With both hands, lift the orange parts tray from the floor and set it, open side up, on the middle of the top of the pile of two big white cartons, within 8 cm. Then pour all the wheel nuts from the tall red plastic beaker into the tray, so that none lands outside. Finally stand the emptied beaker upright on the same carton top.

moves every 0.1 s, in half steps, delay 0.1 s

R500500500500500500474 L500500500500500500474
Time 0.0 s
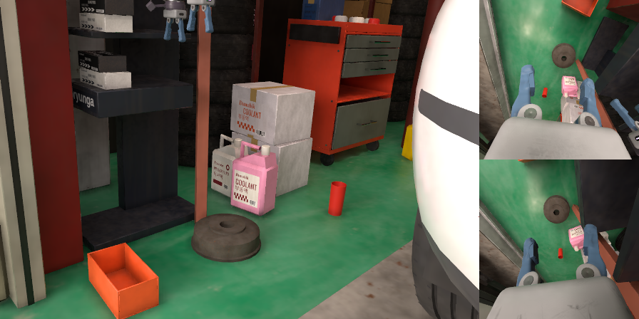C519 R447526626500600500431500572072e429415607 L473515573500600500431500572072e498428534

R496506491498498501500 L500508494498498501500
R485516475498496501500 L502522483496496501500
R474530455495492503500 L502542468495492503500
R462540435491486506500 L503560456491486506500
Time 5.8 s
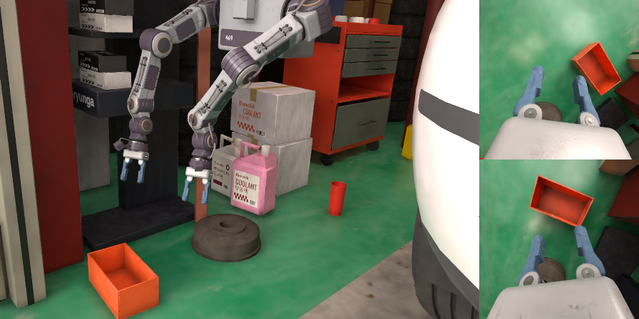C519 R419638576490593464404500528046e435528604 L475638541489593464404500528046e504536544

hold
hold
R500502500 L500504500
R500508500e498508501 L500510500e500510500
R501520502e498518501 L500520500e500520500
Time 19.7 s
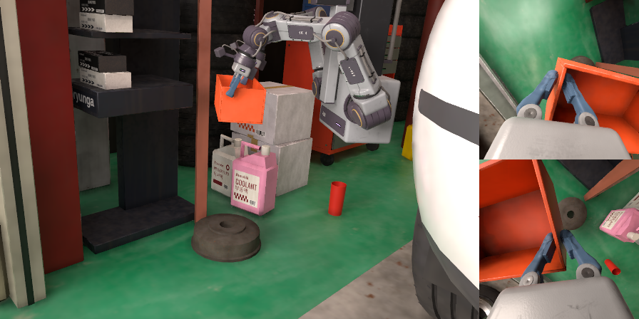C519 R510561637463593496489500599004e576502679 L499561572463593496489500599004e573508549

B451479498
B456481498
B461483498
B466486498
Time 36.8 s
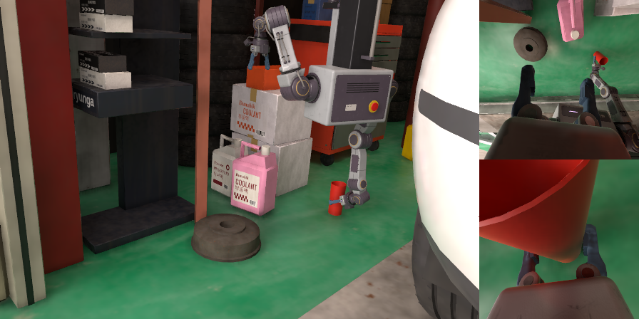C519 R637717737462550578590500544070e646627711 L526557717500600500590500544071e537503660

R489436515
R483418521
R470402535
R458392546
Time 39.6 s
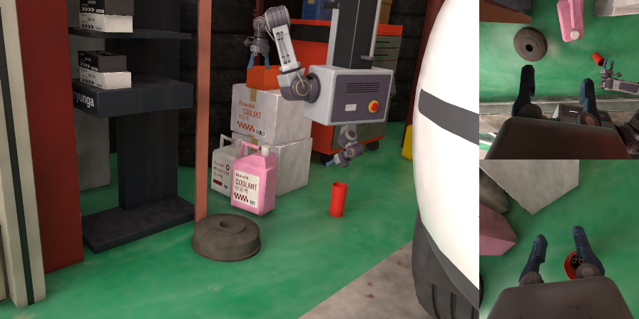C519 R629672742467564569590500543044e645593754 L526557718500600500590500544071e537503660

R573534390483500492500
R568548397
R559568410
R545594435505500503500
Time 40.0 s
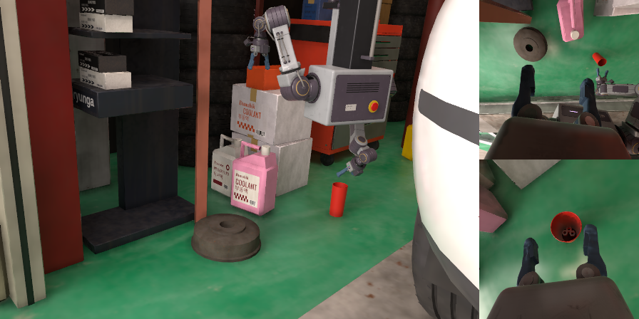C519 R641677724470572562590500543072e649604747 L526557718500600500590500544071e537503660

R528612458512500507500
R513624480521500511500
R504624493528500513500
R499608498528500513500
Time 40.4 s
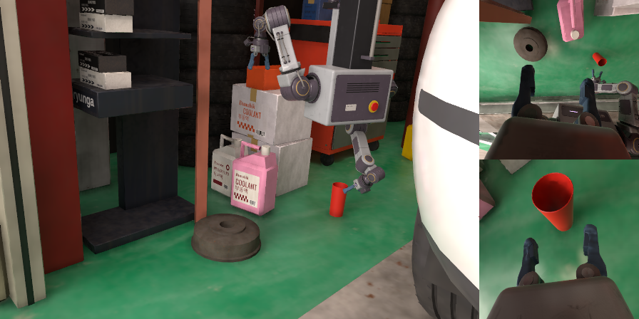C519 R647695715468567567590500544072e646619730 L526557718500600500590500544071e537503660

R498586501526500512500
R498562501519500510500
R499542502514500507500
R499524502
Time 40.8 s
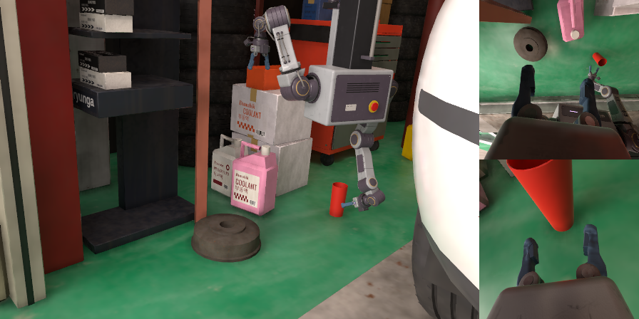C519 R647712715463552577590500544072e649628708 L526557717500600500590500544071e537503660

hold
hold
hold
hold
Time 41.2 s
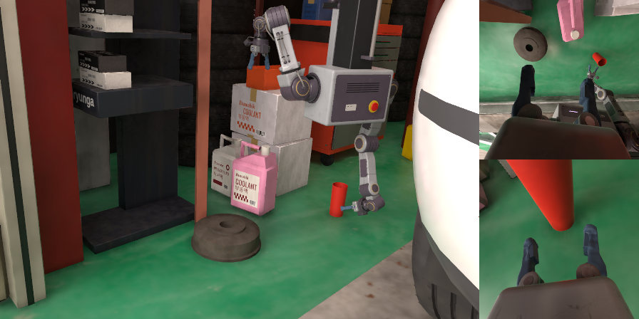C519 R647715715462549578590500544072e652629701 L526557717500600500590500544071e537503660

hold
R494508518
R485514537
R479518553
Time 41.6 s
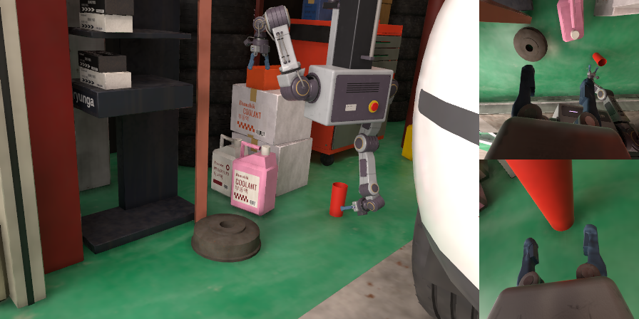C519 R647715715462550578590500544072e652629702 L526557717500600500590500544071e537503660

R474516558
R475510556
R476506552
R478502543
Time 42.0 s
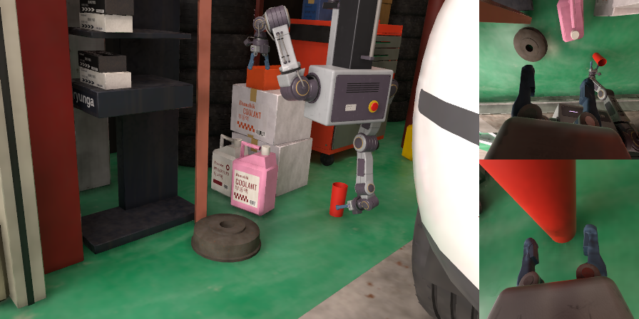C519 R643718725462549578590500544072e651629703 L526557718500600500590500544071e537503660

R481500538
R485500531
R488500526
R492500517
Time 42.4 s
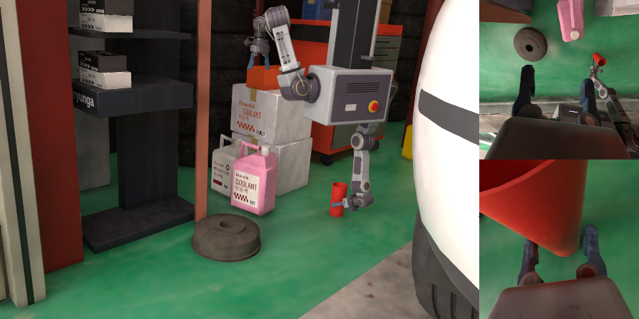C519 R639718731462550578590500544072e649628707 L526557718500600500590500544071e537503660

R495500512
hold
hold
hold
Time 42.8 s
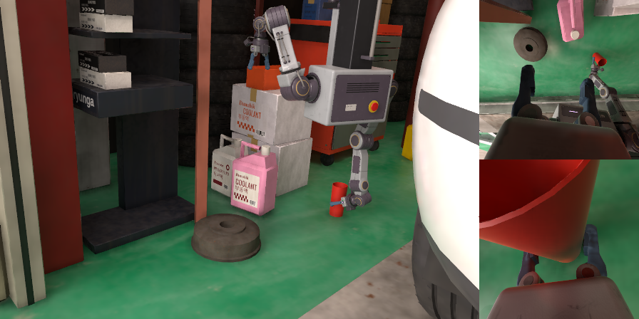C519 R638718734462550578590500544072e648628708 L526557717500600500590500544071e537503660

R501500502500502500490
R501500502500502500460
R501500502500500500490
R501500502500500500490
R500500500500500500490
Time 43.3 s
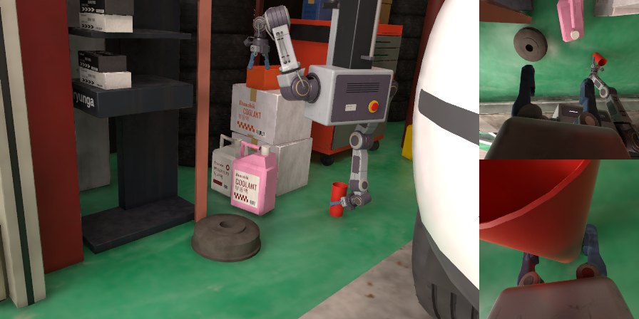C519 R638718734463550578590500543071e648628708 L526557717500600500590500544071e537503660

hold
hold
hold
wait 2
R500494500
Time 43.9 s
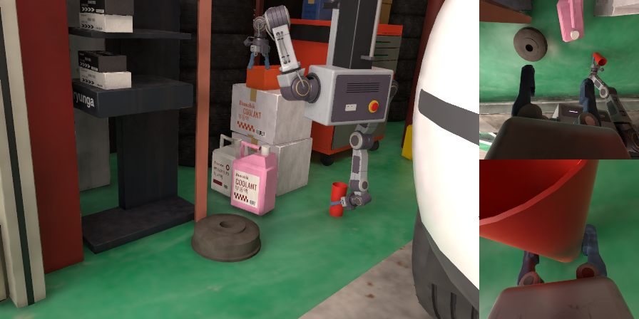C519 R638718734463550578590500543070e648628708 L526557718500600500590500544071e537503660

R498484501
R499470502
R496454507
R492436517
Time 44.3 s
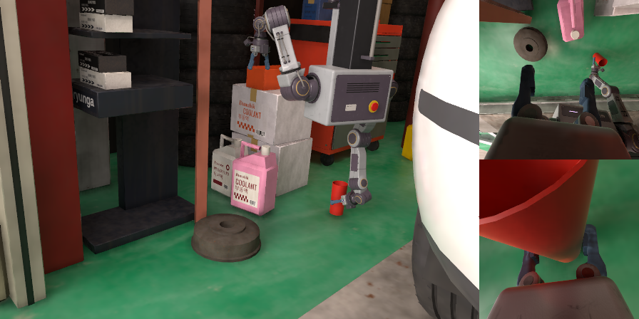C519 R638715734463550578590500543070e646627712 L526557717500600500590500544071e537503660

R486418524
R475402538
R464392553
R453388566
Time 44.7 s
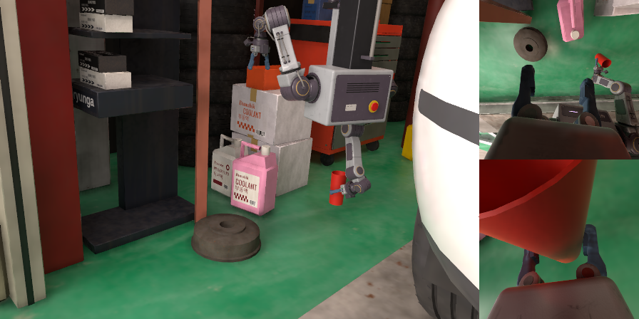C519 R636701738463551578590500543070e641619727 L526557717500600500590500544071e537503659

R447390574e489412592
R444394579e493408583
R443396581
R441400584
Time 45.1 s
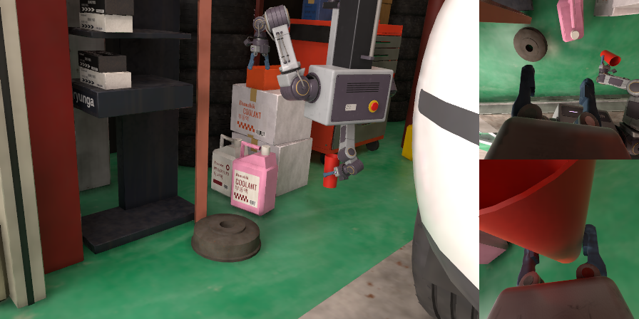C519 R627683750463551578590500543070e638605744 L526557718500600500590500544071e537503659

R444400585
R444398585
R446396580
R451390575502500501500
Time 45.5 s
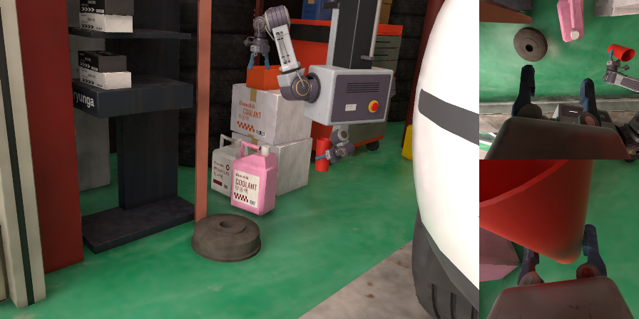C519 R618666763463550578590500543070e637586754 L526557718500600500590500544071e537503659

R458386567
R464378559
R470374553
R478368543e511364487
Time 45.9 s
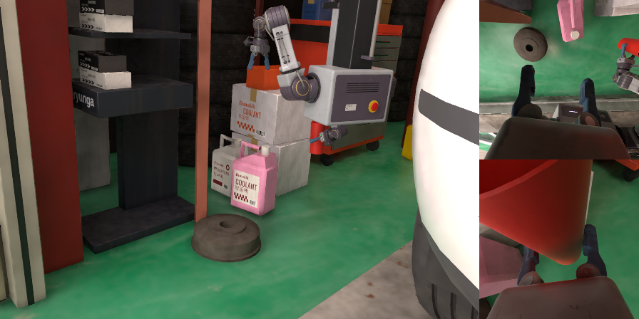C519 R611647774463550578590500543070e637565758 L526557717500600500590500544071e537503659

R484366535e514360474
R493364527e525358462
R497362521e546360453
R504362515e563366442
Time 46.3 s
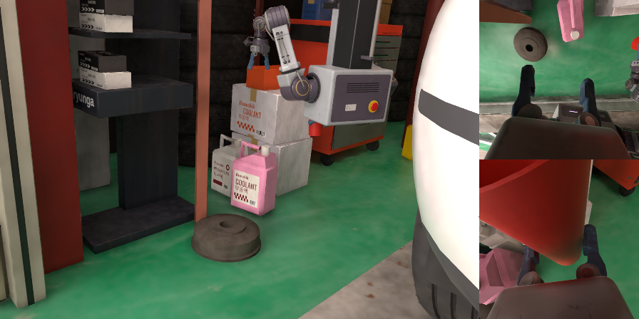C519 R608624780462550578590500543070e639542755 L526557717500600500590500544071e537503660

R506362509
R510362506
R509360504
R508360506
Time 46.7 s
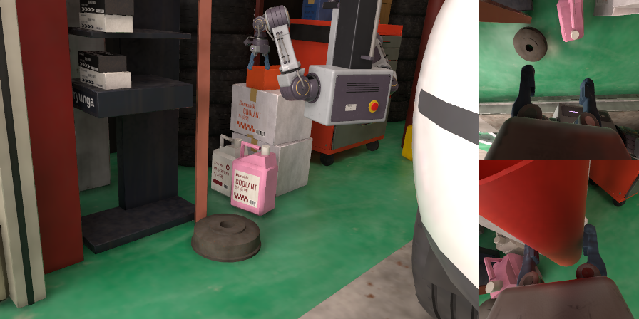C519 R609601781463550578590500543070e652520744 L526557718500600500590500544071e537503660

R508360506e616452420
R506360507e621482440
R508358506e616508461
R508358506e600524478
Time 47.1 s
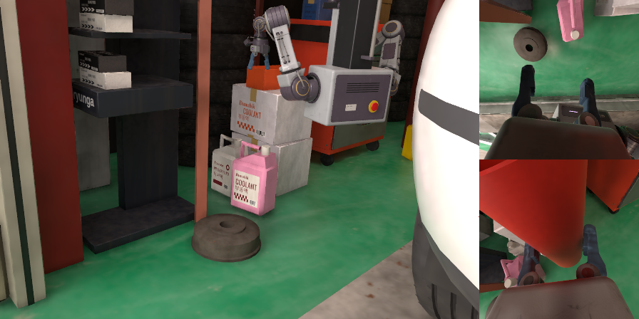C519 R611578782462550578590500543069e671510731 L526557717500600500590500544071e537503660

R508358508e578528490
R508370506e553526498
R508382506e532520504
R508406506e517514508
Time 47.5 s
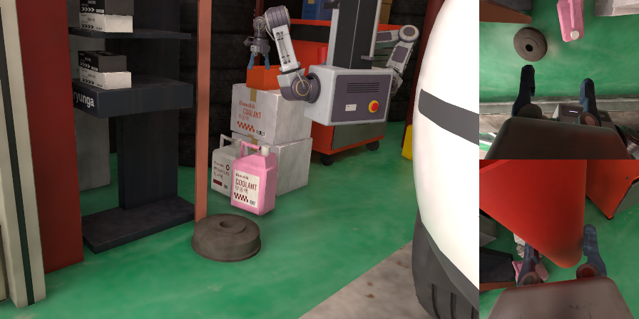C519 R612555783462550578590500544069e686514728 L526557717500600500590500544071e537503660

R505428505e506510509
R503456505e500506508
hold
R499494502
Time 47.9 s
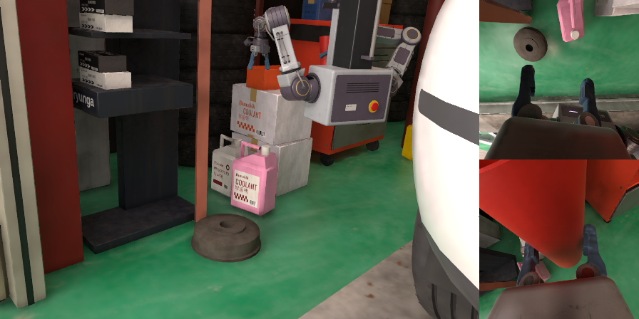C519 R613543783462550578590500543069e688516729 L526557717500600500590500544071e537503660

hold
hold
hold
B502497502
B507490508
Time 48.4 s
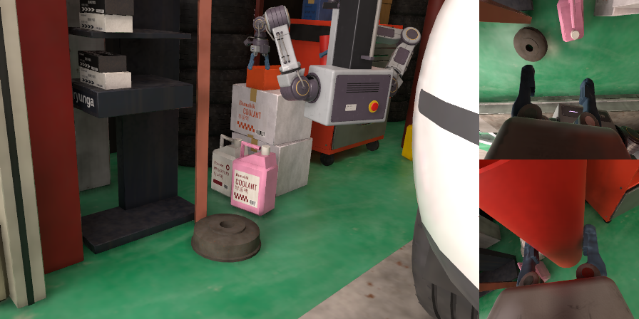C519 R613543783462549578590500543069e688516729 L526557717500600500590500544071e537503660

B514479516
B522469524
B529460531
B534454536
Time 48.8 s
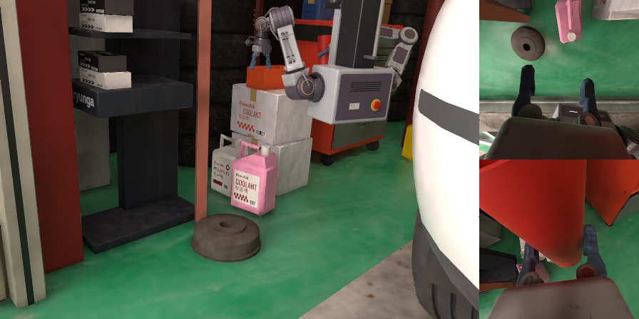C519 R612543793458549576588500548069e690516741 L529557723500600500588500548071e542503664

B537450540
B538448541
B537450540
B534454537
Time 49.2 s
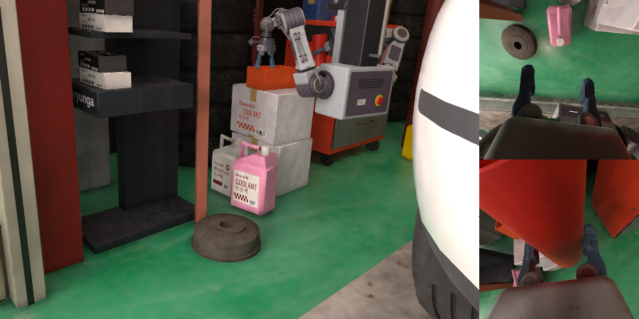C519 R609543817450549571582500558069e692516772 L534557737500600500581500558071e553503679

B530460532
B524468525
B516478518
B508488509
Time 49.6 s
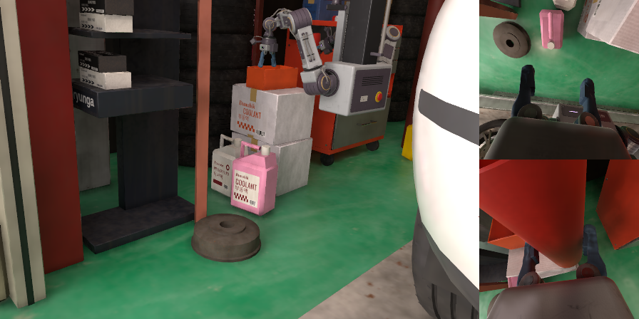C519 R604543834444549566576500565069e691516799 L537557748500600500576500565071e562503693

hold
hold
hold
hold
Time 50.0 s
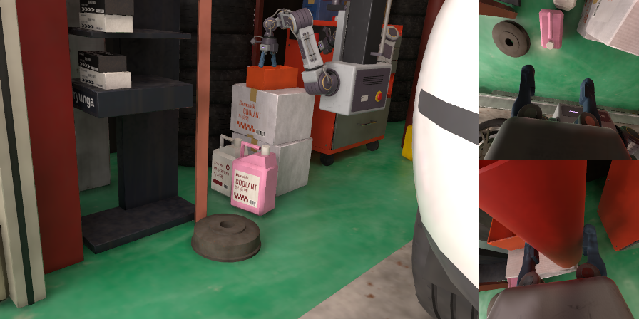C519 R604543835443549565575500566069e691516803 L538557748500600500575500566071e563503696

hold
hold
hold
hold
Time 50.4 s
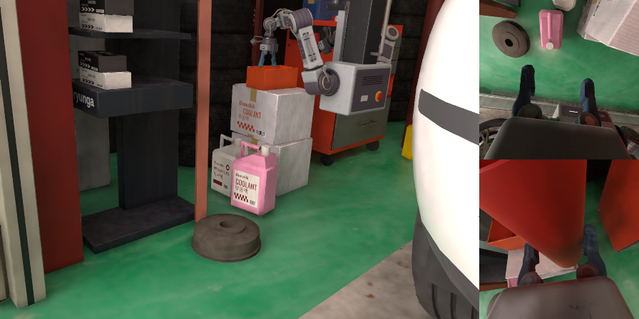C519 R604543835443549566575500566069e691516803 L538557749500600500575500566071e563503696

hold
hold
R499498502505500495500e491500504
R495500505511498487500e482500509
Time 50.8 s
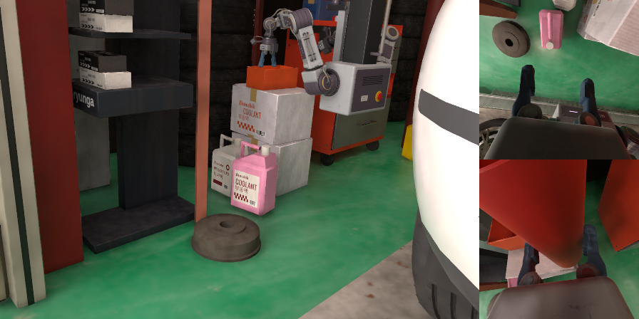C519 R604543835443549566575500566069e691516803 L538557749500600500575500566071e563503696

R484500519519494478500
R471500530526490473500
R456498547529486470500
R446498555531482469500
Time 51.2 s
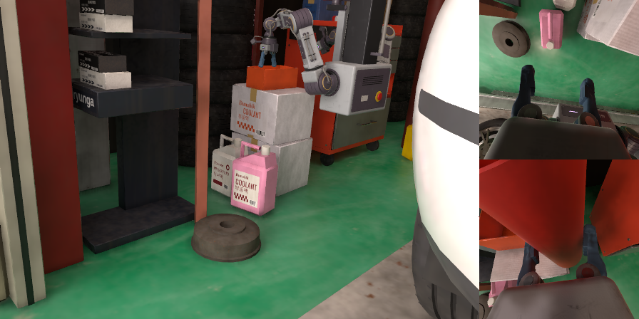C519 R601543839447549569572483567069e686515804 L538557749500600500575500566071e564503696

R438498564532478471500
R433498569534476472500
R430496572535476474500
R428496573535476476500
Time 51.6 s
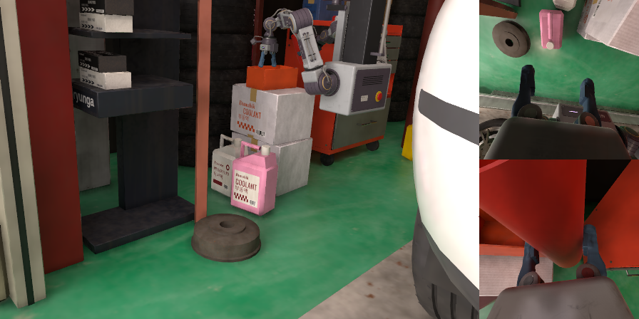C519 R590543849446546571558459570069e677515806 L538557749500600500575500566071e564503696

R430498572535476476500
R431500570538476478500
R438502564538478478500
R444504556540480477500
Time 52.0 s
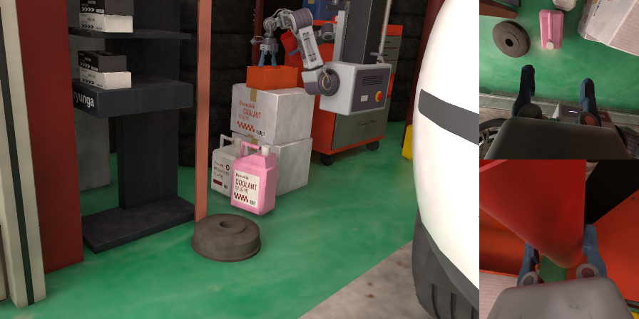C519 R578543861443539572541438567069e667516808 L538557749500600500575500566071e564503696

R457504542542484479500
R471506530542490479500
R486508516544494478500
R496510509544498478500
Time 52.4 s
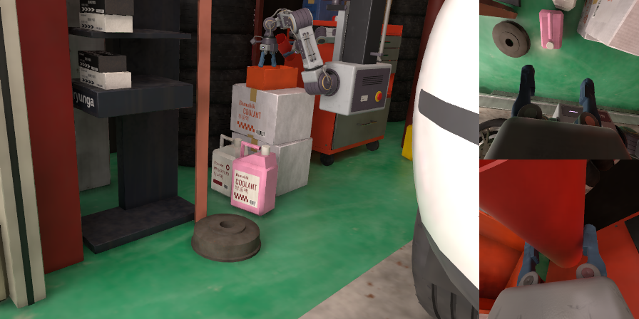C519 R571544868441529575527419553069e660518809 L538557749500600500575500566071e564503696

R499508502544498478500
R500508500542500479500
R499506498542500479500
R497506497544500478500
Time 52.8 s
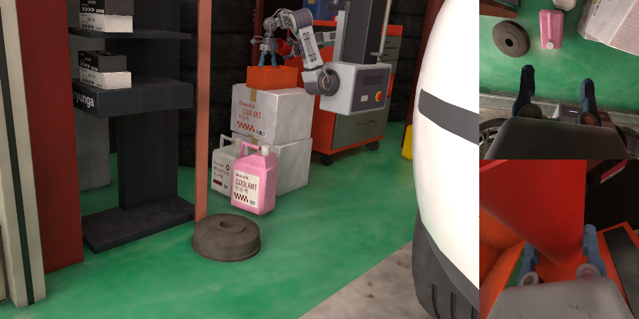C519 R571545869443517580515406531069e657518808 L538557749500600500575500566071e564503696

R497504495544500478500
R496502493544500478500e477500490
R495500489544500478500e477500490
R492498486542500479500
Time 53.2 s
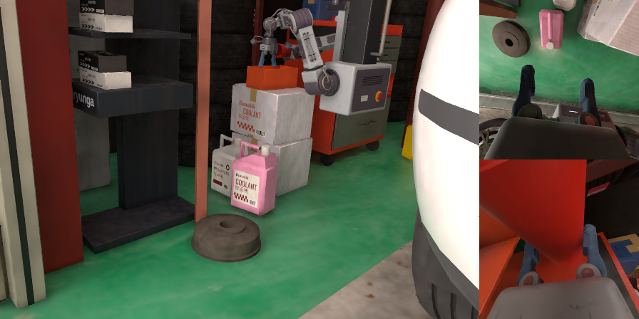C519 R570546868444503583503400506069e653517805 L538557749500600500575500566071e564503696

R492494486540500479500
R492492484537500482500
R492490484535500483500
R492488484531500486500
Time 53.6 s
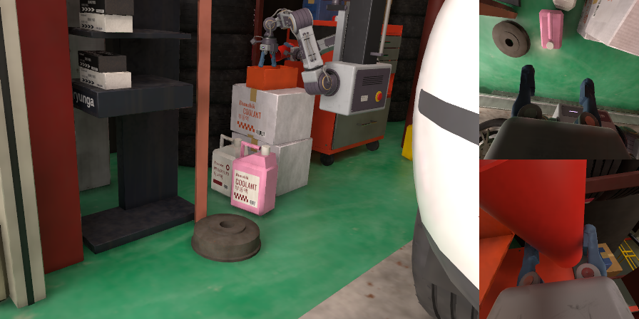C519 R569545865444490582491402483069e649516803 L538557749500600500575500566071e564503696

R492486486529500486500
R490486484528500487500
R492486486528500487500
R492486484528500487500
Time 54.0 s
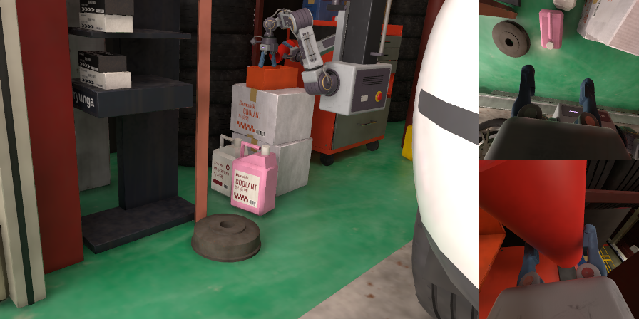C519 R568543863443481580483407466069e645516799 L538557749500600500575500566071e564503696

R492486484528500487500
R490486484526502487500
R490486484524502488500
R490488484522500490500
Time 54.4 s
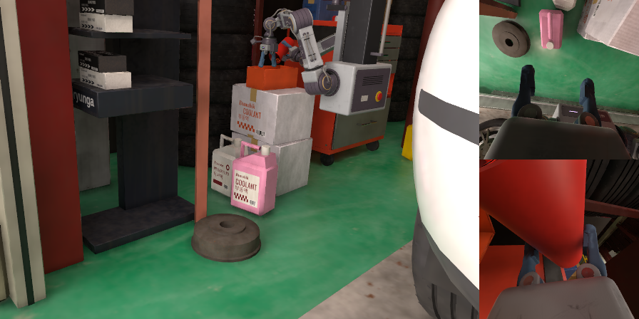C519 R566541860441474576476416452069e641515796 L538557749500600500575500566071e564503696

R492490486518500491500
R495494489514500492500
R498496492509500496500
hold
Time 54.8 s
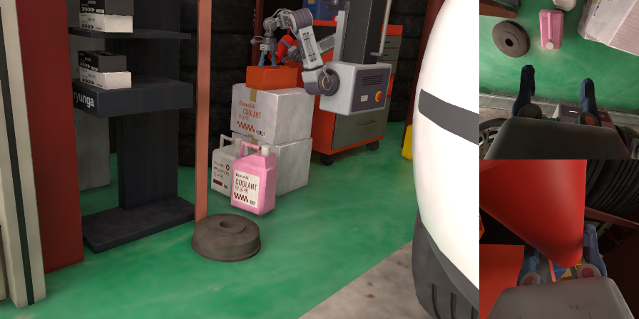C519 R565539858440469574471422444069e639515793 L538557749500600500575500566071e564503696

hold
hold
R502504508493500504500e509500512
R505508513482500509500
R510514522471500514500
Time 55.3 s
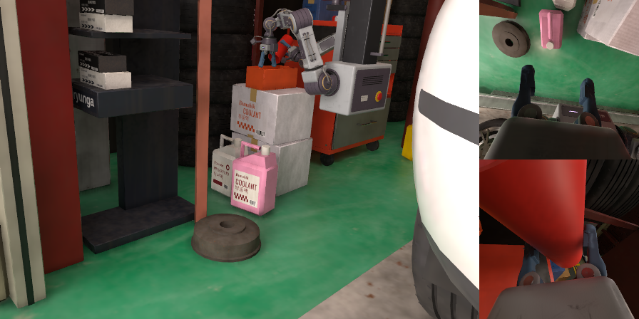C519 R565539857440469573472423443069e639515793 L538557749500600500575500566071e564503696

R513518526463500518500
R513522528460500521500
R515522527456500522500
R513520526456500522500
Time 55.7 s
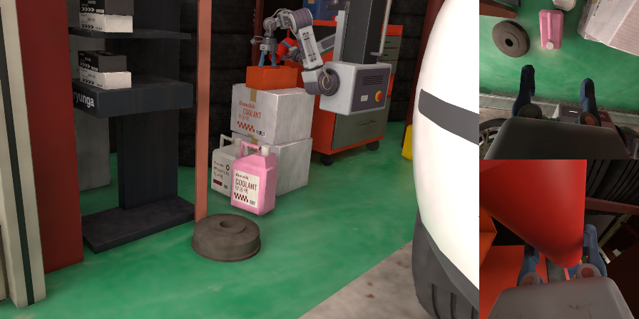C519 R567542861442478578479411459069e643516798 L538557749500600500575500566071e563503696

R512518524456500522500
R512514522456500522500
R511510520456500522500e536506528
R508506516456500522500
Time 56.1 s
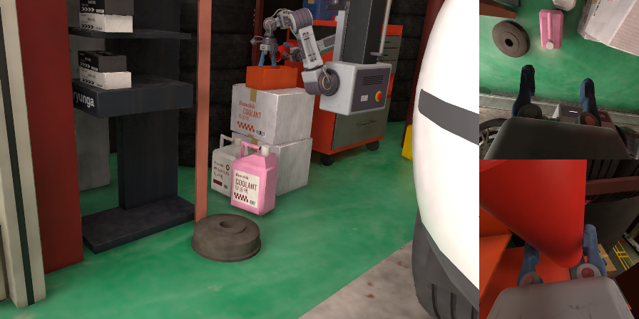C519 R569546865444491583492402484069e648516802 L538557749500600500575500566071e563503696

R508502514456500522500
R505500511457500524500
R504496509457500524500
R503494505456500522500
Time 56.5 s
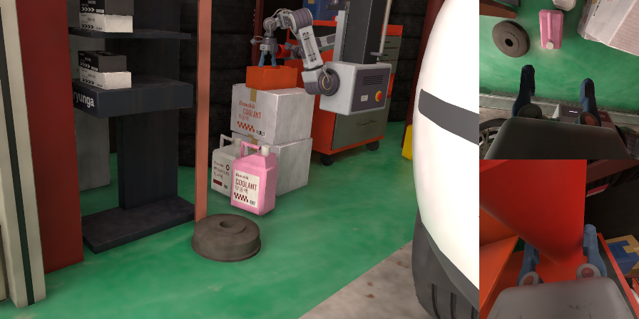C519 R570546868445505583505401510069e653517806 L538557749500600500575500566071e563503696

R504492499458500521500
R507492486458502521500
R509492473458506521500
R513490453459510523500
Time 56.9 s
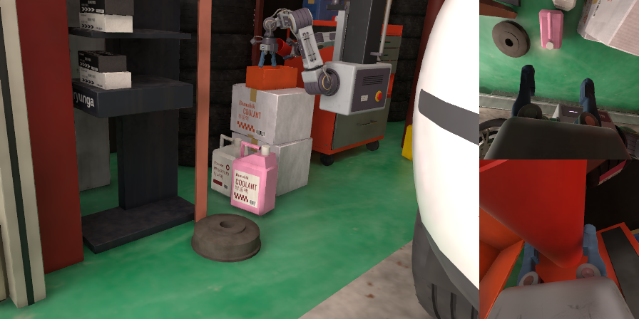C519 R571545868443519580518408534069e657517808 L538557749500600500575500566071e563503696

R517490438459514523500
R520490425460518523500
R524492417462520522500e506480476
R524492411465522524500e501480473
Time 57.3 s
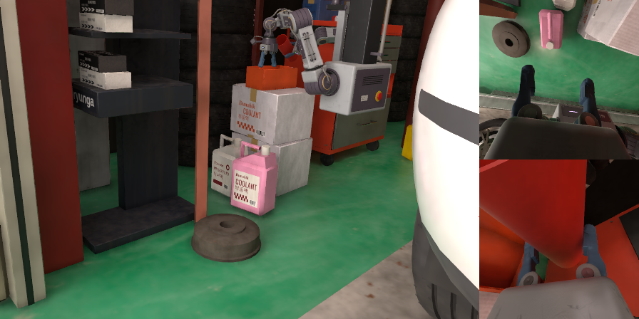C519 R574544859445530578532422553069e660515805 L538557749500600500575500566071e563503696

R525494407465524526500e501478471
R525496405465524526500
R525498407465524526500
R524500411468522527500
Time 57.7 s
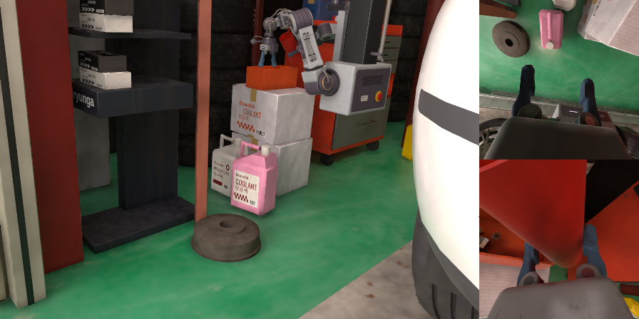C519 R578543843450539577550440562069e661511801 L538557749500600500575500566071e563503696

R523500415468520529500
R520502425469518531500e511478464
R516504436467516531500
R511512454467512533500
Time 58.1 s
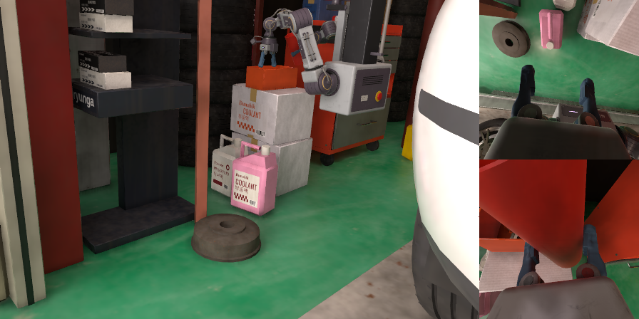C519 R582543829452545575566462565069e662508796 L538557749500600500575500566071e563503696

R506524469468508535500
R502546485469504533500
R498568492474500527500
R497596497482500519490
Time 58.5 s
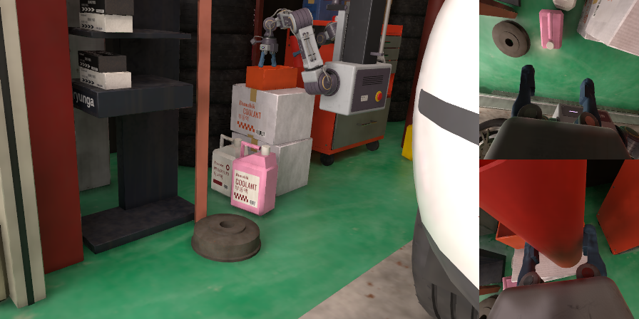C519 R584546822447549569575489565069e665508796 L538557749500600500575500566071e563503696

R499616498
R499618498
R501606498
R502584499e458526519
